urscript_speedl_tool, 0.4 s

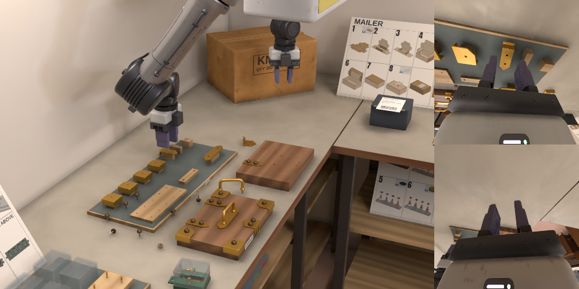R 214 701 1992, 0 100 0, 100 0 4, 30. L -152 776 1672, 0 100 0, 44 0 90, 36. Base. Camera 1648, 0 43 90, 100 1 0

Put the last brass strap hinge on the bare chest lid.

speedl(in_tool([0.000, 0.000, 0.000, 0.00, 0.00, 0.00]), a=5) # right
rq_move(174) # right
speedl(in_tool([0.003, -0.002, 0.051, 0.02, -0.01, 0.02]), a=5) # left
rq_move(157) # left
set_base([0.000, 0.000, 0.000])
